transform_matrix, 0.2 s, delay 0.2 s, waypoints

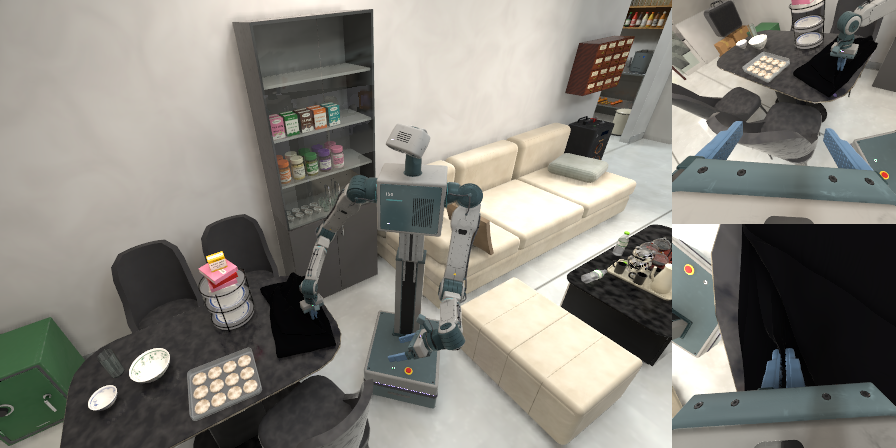R 341 -446 793, 0 0 -100, 71 -71 0, 5. L 665 27 1099, 1 -83 -56, -94 19 -29, 110. Camera 1448 114 2162, -79 -28 -55, -28 96 -8
right matrix: 0.705 0.709 -0.003 0.341 0.709 -0.705 0.001 -0.446 -0.001 -0.003 -1.000 0.793; gripper: 0.005
left matrix: -0.345 -0.939 0.005 0.665 -0.531 0.190 -0.826 0.027 0.774 -0.287 -0.564 1.099; gripper: 0.110

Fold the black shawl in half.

right matrix: 0.706 0.708 -0.002 0.345 0.708 -0.706 -0.002 -0.441 -0.003 0.000 -1.000 0.791; gripper: 0.000
left matrix: -0.345 -0.938 0.006 0.665 -0.530 0.190 -0.826 0.027 0.775 -0.288 -0.563 1.099
